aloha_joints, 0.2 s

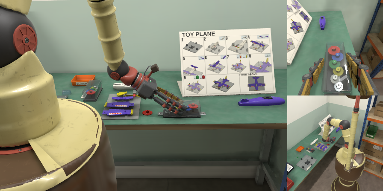R joints 21 25 66 70 -95 53 -21, 467 -407 41, -6 -83 -55, -100 8 0, 62. Torso joints 292. Camera -452 -251 525, 90 -2 -43, -4 -100 -4
[0.370, 0.443, 1.160, 1.227, -1.650, 0.930, -0.366, 0.47, 0.292]

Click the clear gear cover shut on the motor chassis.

[0.372, 0.437, 1.161, 1.232, -1.650, 0.925, -0.365, 0.54, 0.292]
